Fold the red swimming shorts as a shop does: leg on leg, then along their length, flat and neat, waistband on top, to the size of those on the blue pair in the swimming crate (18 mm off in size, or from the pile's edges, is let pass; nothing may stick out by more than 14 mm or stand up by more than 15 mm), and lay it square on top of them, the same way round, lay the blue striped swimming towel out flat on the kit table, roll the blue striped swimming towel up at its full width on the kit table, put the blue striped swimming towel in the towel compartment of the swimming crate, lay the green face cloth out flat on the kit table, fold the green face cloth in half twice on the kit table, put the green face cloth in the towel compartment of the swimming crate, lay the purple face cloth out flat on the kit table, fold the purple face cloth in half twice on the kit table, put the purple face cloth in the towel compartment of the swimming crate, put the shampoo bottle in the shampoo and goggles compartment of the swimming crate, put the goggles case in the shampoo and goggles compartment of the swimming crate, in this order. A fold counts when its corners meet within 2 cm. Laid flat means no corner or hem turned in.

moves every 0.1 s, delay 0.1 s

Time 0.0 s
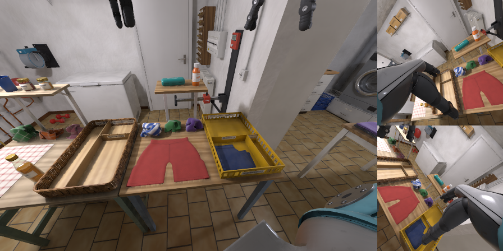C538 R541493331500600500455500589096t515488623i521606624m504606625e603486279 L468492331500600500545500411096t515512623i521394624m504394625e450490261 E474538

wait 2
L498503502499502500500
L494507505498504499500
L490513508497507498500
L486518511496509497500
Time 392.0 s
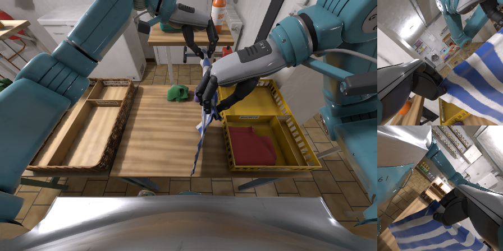C557 R513548296479598500402479499005t515538624i521558625m504558625e595557296 L511548352537593500407537500003t516460623i521443624m504442625e426541307 E500557

hold
hold
hold
hold
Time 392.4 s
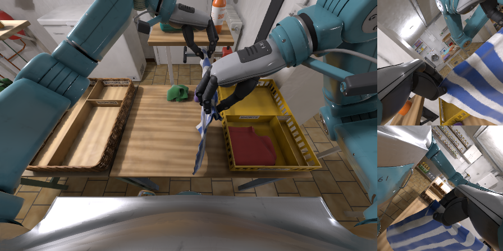C557 R513548296479598500402479499005t515538624i521558625m504558625e595557296 L511548352537593500407537500003t516460623i521443624m504442625e426541307 E500557

hold
hold
hold
hold
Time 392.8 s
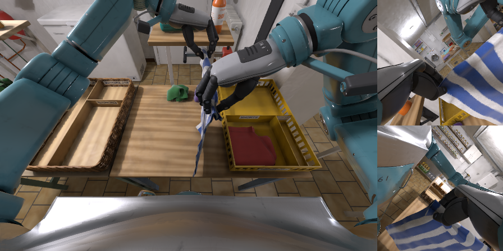C557 R513548296479598500402479499005t515538624i521558625m504558625e595557296 L511548352537593500407537500003t516460623i521443624m504442625e426541307 E500557

hold
hold
hold
hold
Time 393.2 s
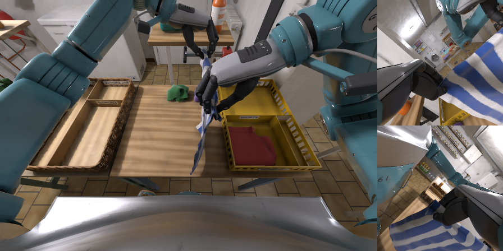C557 R513548296479598500402479499005t515538624i521558625m504558625e595557296 L511548352537593500407537500003t516460623i521443624m504442625e426541307 E500557

hold
hold
hold
hold
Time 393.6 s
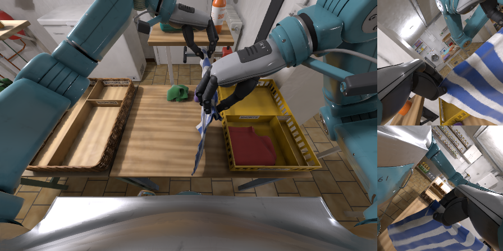C557 R513548296479598500402479499005t515538624i521558625m504558625e595557296 L511548352537593500407537500003t516460623i521443624m504442625e426541307 E500557

hold
hold
hold
hold
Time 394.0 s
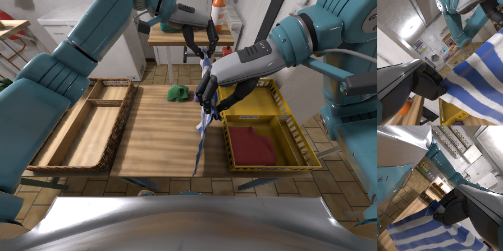C557 R513548296479598500402479499005t515538624i521558625m504558625e595557296 L511548352537593500407537500003t516460623i521443624m504442625e426541307 E500557

hold
hold
hold
hold
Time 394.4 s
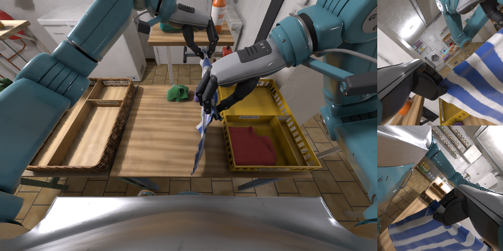C557 R513548296479598500402479499005t515538624i521558625m504558625e595557296 L511548352537593500407537500003t516460623i521443624m504442625e426541307 E500557

hold
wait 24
R497500501 L497499502
R483498502500500499500 L483494503500500501500
R466496502500500498500 L467487504500500502500
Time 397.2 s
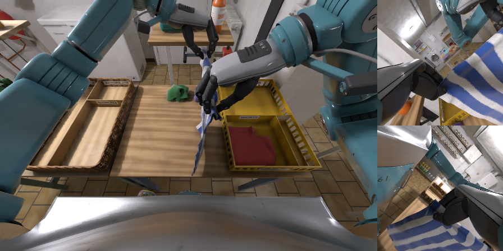C557 R512547297479598500402479499005t515538624i521558625m504558625e595557296 L511548352537593500407537500003t516460623i521443624m504442625e426541307 E500557

R457496502500500498500 L458484504500500502500
R456496502500500498500 L457484503500500502500e476488495
R458497502500500498500 L459486503500500503500
R457497502500500498500 L459489503500500503500
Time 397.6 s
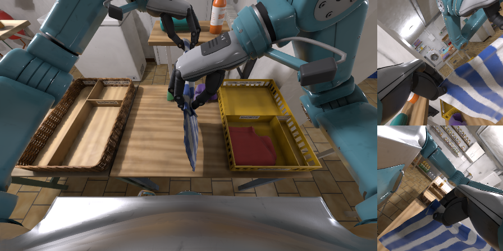C557 R497546297483598499402483499005t515538624i521558625m504558625e581551304 L496542353535594500406535500003t516460623i521443624m504442625e418537306 E500557

R456498502501500498500e466481511 L458492504500499503500
R456499502501500498500e469479508 L458494504500499503500
R455500502500501498500e465482506 L457497503500500503500
R453501502500501498500 L456499503500500503500
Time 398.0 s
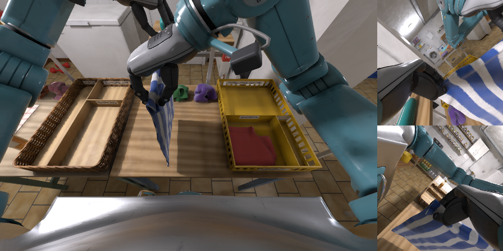C557 R477544299487599500401487499005t515538624i521558625m504558625e562542309 L476538354531595501405531500003t516460623i521443624m504442625e408534302 E500557

R449502502501500498500 L454500504500500504500
R447501501501500498500e461474499 L452499504500500505500
R448501501501500498500e466463497 L453499503500500505500
R450502501501500498500i500490496e466459493 L454499503499500504500
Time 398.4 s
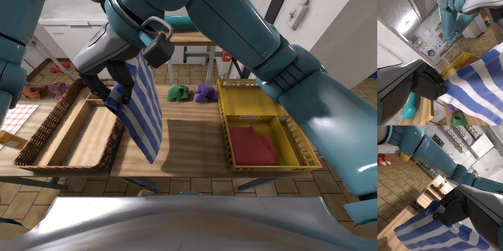C557 R459544299491600499400491500005t515538624i521558625m504558625e549535309 L459538354526596501404526500003t516460623i521443624m504442625e403532300 E500557

R453503501500500498500e468465490 L458500503499500504500
R458502501500500498500e468469487 L463500503500499504500
R467502501501500498500e473478487 L470501503500499505500
R475502500501500498500e478483488 L478499502500500505500
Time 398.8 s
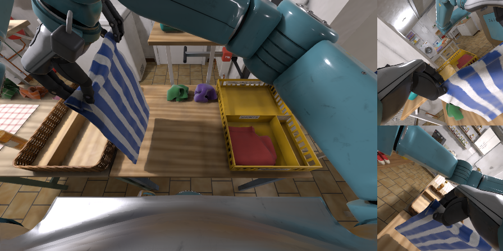C557 R440545300495600499400495500005t515538624i521557625m504558625e535519305 L441538355521598500402521500003t516460623i521443624m504442625e399529297 E500557

R483505499e483488491 L486502501500500504500
R488507500500500498500e487494494 L491504501500500503500
R491509499e490497495 L493507501500500503500
R494513499501500498500e494497496 L496512501
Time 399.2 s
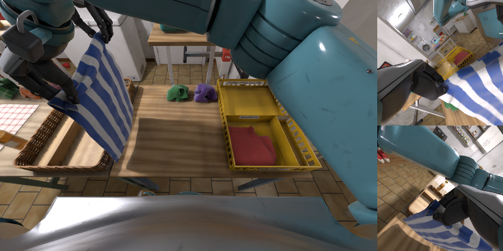C557 R432546300498600499400498500005t515538624i521557625m504558625e527514301 L434539355516599500401516500003t516461623i521443624m504442625e398527297 E500557

R500517499e502496500 L502516502
R507522500e509497504 L509522502500499501500
R514527500e518500508 L517527501
R520532499e522505511 L524533501
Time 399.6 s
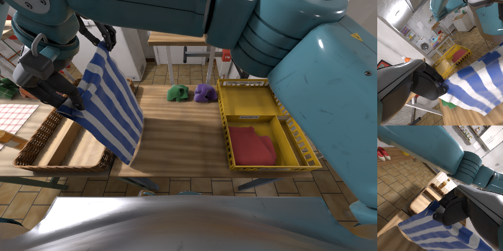C557 R433552300500600500400500500005t515538624i521557625m504558625e528512301 L435545355514599500401514500003t516461623i521443624m504443625e396531296 E500557

R525537499e525512512 L529537501
R528540499e527519513 L532540501
R529540499e529522512 L533540501
R529540499e529529511 L533540501
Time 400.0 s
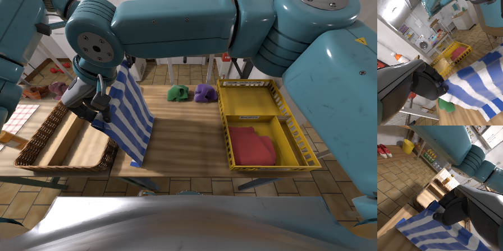C557 R442567301500600500400500500005t515538624i522557625m504558625e538517306 L446561355514599500401514499003t516461623i521443624m504443625e397540295 E500557

R529539499e528532509 L533539501500500500500
R530540499e527528506 L533540501500500501500
R531540498e527523503 L534540501
R532541498e529521502 L535541500501500501500
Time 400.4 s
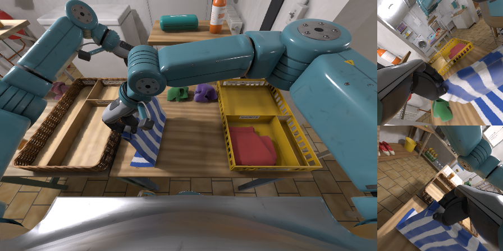C557 R455582300500600500400500500005t515538624i522557625m504558625e550528309 L459576355513599500401513500003t516461623i521443624m504443625e401549296 E500557

R533542498e529522500 L535541500
R534543499e530523498 L536541501500500501500
R534540499 L535539501500500501500
R534540498 L535539500
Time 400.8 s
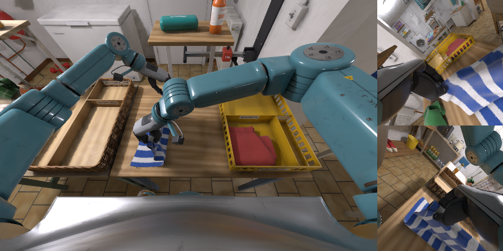C557 R468599301500600500400500500005t515538624i522557625m504558625e563537309 L474594355512599500401512500003t516461623i521443624m504443625e409557298 E500557

R533539498 L535539500501499502500
R534538498 L536539501501499503500
R535536498 L536538501500500503500
R534535498 L535537500500500503500
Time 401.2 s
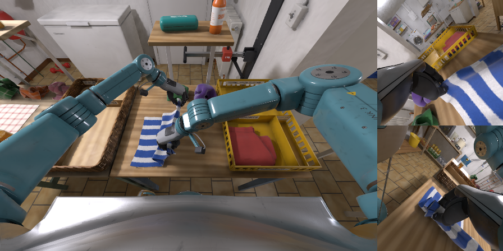C557 R482615301500600500400500500005t515538624i522557625m504558625e576546307 L489611356509600500400509499003t516461623i521443624m504443625e422563300 E500557

R530533497 L531533500501500503500
R525529497 L526529500501500504500
R519524498 L520524500
R514521498e506505496 L515521501501500502500
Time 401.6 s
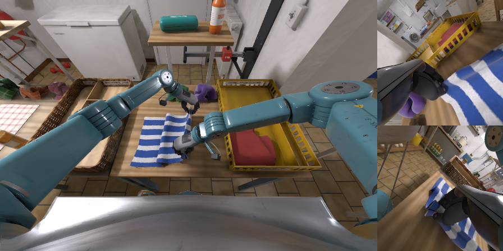C557 R495627301500600500400500500005t515538624i522557625m504558625e586552302 L502626355504600500400504500003t516461623i521443624m504443625e438566300 E500557

R510517498e503504498 L511517501500500503500
R507513498e502505498 L508513500e519494501
R504508498e501504498 L504507501
Re500502499
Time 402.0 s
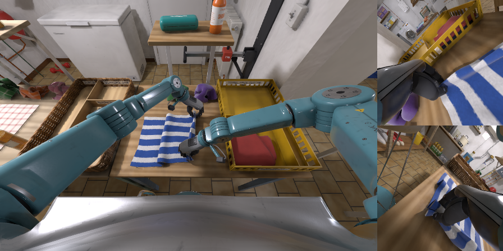C557 R500634301500600500400500500005t515538624i522557625m504558625e588554300 L507633355500600499400500500003t516461623i521443624m504443625e449565300 E500557

hold
hold
hold
L500499500
hold
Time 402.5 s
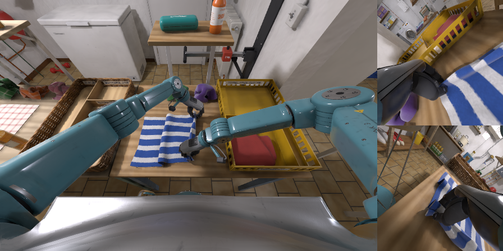C557 R500634301500600500400500500005t515538624i522557625m504558625e588554301 L507634356500600500400500500003t516461623i521443624m504443625e450565300 E500557

L501503500500500503500
L501507500500500507500
L502507500500500509500
L501505500500500509500
